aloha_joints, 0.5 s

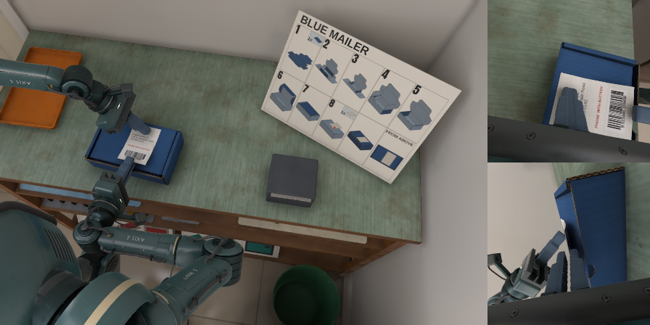R joints 42 14 -106 113 -40 -94 4, 372 45 83, 95 20 -22, -22 -5 -97, 6. L joints 81 41 -104 100 -86 39 -26, 472 63 81, 13 -56 -82, -98 -21 -1, 0. Torso joints 416. Base. Camera 146 -380 984, 36 17 -92, 44 -90 1
[1.409, 0.722, -1.807, 1.742, -1.495, 0.676, -0.452, 0.00, 0.731, 0.250, -1.843, 1.970, -0.703, -1.643, 0.066, 0.06, 0.416, 0.000, 0.000, 0.000]

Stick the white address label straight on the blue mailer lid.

[1.402, 0.716, -1.811, 1.734, -1.495, 0.675, -0.454, 0.00, 0.712, 0.257, -1.858, 2.014, -0.731, -1.683, 0.046, 0.07, 0.416, 0.000, 0.000, 0.000]
